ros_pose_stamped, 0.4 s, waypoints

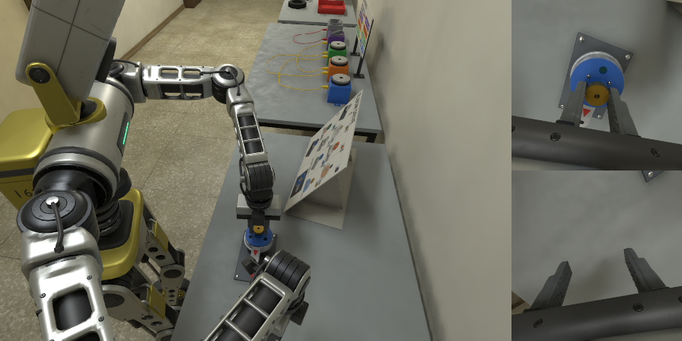R 380 -321 132, 0 0 -100, 64 77 0, 70. L 382 -67 98, 0 0 -100, 97 -22 0, 29. Base. Camera 293 -525 786, 12 70 -70, 98 -18 0
right_pose: {position: {x: 0.3799, y: -0.3215, z: 0.1324}, orientation: {x: 0.341, y: 0.940, z: 0.000, w: 0.001}}
right_gripper: {position: 0.0703}
left_pose: {position: {x: 0.3819, y: -0.0669, z: 0.0984}, orientation: {x: -0.782, y: -0.623, z: 0.000, w: 0.001}}
left_gripper: {position: 0.0286}
base: {forward: 0.0000, left: 0.0000, turn_left: 0.000}

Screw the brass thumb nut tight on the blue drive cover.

right_pose: {position: {x: 0.3802, y: -0.3217, z: 0.1326}, orientation: {x: 0.341, y: 0.940, z: 0.000, w: 0.001}}
left_pose: {position: {x: 0.3827, y: -0.0672, z: 0.0986}, orientation: {x: -0.841, y: -0.542, z: 0.000, w: 0.001}}
left_gripper: {position: 0.0004}
